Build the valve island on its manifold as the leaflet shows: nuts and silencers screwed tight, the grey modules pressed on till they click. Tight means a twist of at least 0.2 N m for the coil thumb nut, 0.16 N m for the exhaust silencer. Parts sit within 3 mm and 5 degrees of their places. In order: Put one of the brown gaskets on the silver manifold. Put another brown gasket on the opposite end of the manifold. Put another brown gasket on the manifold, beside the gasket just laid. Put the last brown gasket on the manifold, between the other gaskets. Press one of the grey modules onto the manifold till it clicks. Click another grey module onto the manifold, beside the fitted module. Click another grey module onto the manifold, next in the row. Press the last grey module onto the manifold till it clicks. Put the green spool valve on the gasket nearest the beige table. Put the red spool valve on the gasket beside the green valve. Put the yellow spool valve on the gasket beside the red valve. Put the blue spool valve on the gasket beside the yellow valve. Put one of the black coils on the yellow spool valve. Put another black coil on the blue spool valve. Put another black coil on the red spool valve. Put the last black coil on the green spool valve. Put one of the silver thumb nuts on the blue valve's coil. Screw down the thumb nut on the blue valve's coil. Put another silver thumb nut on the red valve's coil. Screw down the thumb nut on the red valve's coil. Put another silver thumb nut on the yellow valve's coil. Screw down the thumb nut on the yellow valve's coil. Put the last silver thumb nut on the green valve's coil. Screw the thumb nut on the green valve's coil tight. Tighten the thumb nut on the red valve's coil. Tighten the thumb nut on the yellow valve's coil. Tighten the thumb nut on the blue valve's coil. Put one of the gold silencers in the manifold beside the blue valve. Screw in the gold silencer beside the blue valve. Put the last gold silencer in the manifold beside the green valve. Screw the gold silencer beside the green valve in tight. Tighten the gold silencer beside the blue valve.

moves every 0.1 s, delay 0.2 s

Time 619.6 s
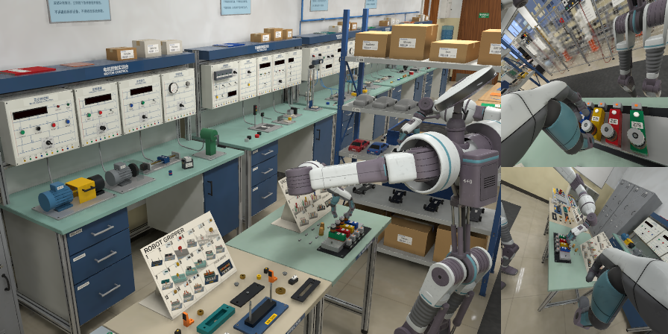C520 R713696881500600500407500463022t524529633i525588635m509554592e824643826 L611760801500600499400500495040t521472653i533412655m509412655e546677704

L503504501
L501504501
L500504500
hold
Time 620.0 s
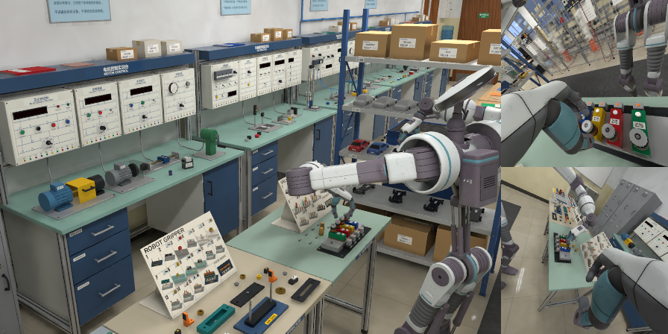C520 R713696881500600500407500463022t524529633i525588635m509554592e824643826 L612761801500600500400500495040t521472653i533412655m509412655e546678704

L500501500
Lt500498500i500502500m500502500
Lt500495500i500505500m500505500
Lm500505500
Lt500496500i500505500m500505500
Lt500496500i500505500m500505500
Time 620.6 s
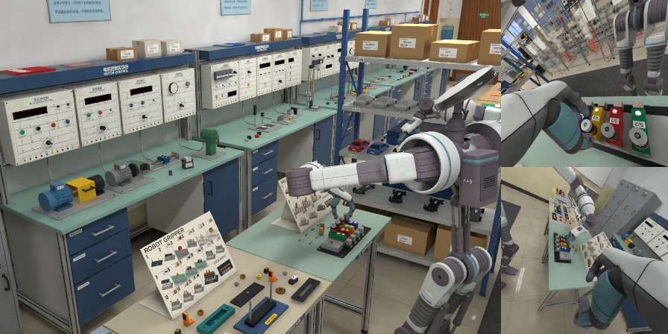C520 R713696881500600500407500463022t524529633i525588635m509554592e824643826 L612762801500600500400500495035t521470653i533414655m509414655e546678704

Li500505500m500505500
Lt500496500i500505500m500505500
Lt500496500i500505500m500505500
Lt500496500i500505500m500505500
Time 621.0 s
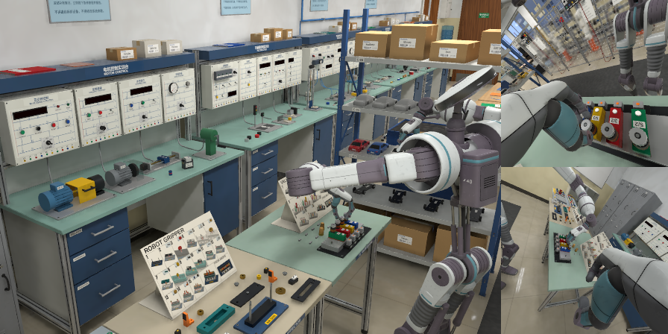C520 R713696881500600500407500463022t524529633i525588635m509554592e824643826 L612762801500600500400500495023t521465653i533421655m509422655e546678704

Lt500501500i500500499m500505500
Lt500496499i500503499m500502499
Lt501486496i499508498m500505497
Lt502481495i498510498m499507496
Li498509497
